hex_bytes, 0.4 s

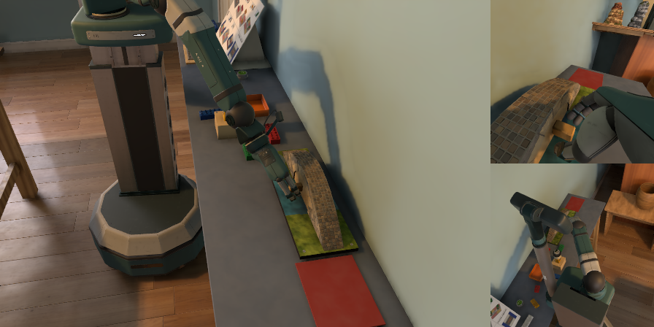R 131 719 811, 52 85 9, 19 -1 -98, 42, tips 15 18 124, 21 76 125, 4 76 125. Base. Camera 1565, 0 62 78, 100 -1 0

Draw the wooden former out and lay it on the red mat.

81B7F77F68008008008EA800800800800800800800800800800800800
